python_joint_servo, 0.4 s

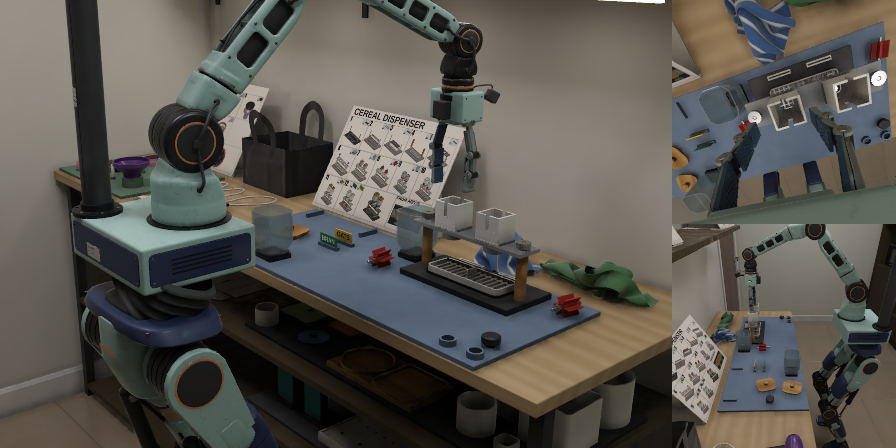R joints 12 35 -2 83 1 63 -11, 574 -132 230, 0 0 -100, -7 -100 0, 81. Torso joints 389. Base. Camera -706 -1271 669, 62 73 -30, 76 -64 1
arm.servo_j([0.215, 0.606, -0.035, 1.441, 0.022, 1.097, -0.187])
arm.gripper.move(0.081)
torso.move(0.389)
base.move(0.000, 0.000, 0.000)

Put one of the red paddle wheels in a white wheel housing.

arm.servo_j([0.123, 0.549, -0.091, 1.541, 0.054, 1.052, 0.118])
arm.gripper.move(0.082)
